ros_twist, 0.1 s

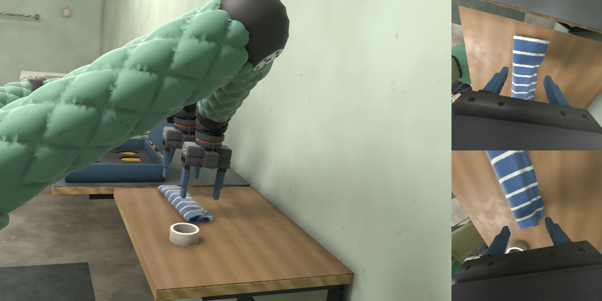R 689 236 68, -7 1 -100, 99 -9 -7, 73. L 692 381 73, -2 1 -100, 99 -10 -2, 73. Camera 215 -846 476, 43 87 -24, 90 -41 11

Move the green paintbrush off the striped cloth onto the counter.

right_twist: {linear: {x: -0.004, y: -0.004, z: 0.013}, angular: {x: 0.00, y: -0.05, z: 0.01}}
right_gripper: {position: 0.075}
left_twist: {linear: {x: -0.006, y: 0.000, z: 0.010}, angular: {x: -0.02, y: -0.03, z: 0.00}}
left_gripper: {position: 0.073}
